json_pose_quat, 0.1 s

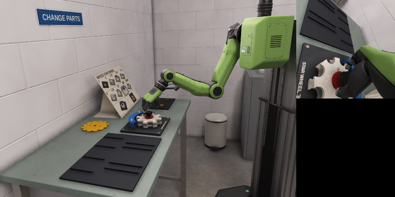R 604 -117 82, 13 -24 -96, 88 48 0, 35, tips 15 13 125, 15 81 125, 7 44 74, -10 40 66. Base. Camera 798 1038 512, -16 -95 -29, -98 18 -5
{"arm": {"position": [0.604, -0.117, 0.082], "rotation": [0.119, 0.505, 0.852, -0.069], "gripper": 0.035, "thumb": [0.015, 0.013, 0.125], "index": [0.015, 0.081, 0.125], "middle": [0.007, 0.044, 0.074], "ring": [-0.010, 0.040, 0.066]}, "base": [0.000, 0.000, 0.000]}

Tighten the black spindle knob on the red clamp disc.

{"arm": {"position": [0.608, -0.122, 0.082], "rotation": [0.161, 0.464, 0.867, -0.084], "index": [0.015, 0.081, 0.126], "ring": [-0.010, 0.041, 0.065]}, "base": [0.000, 0.000, -0.001]}
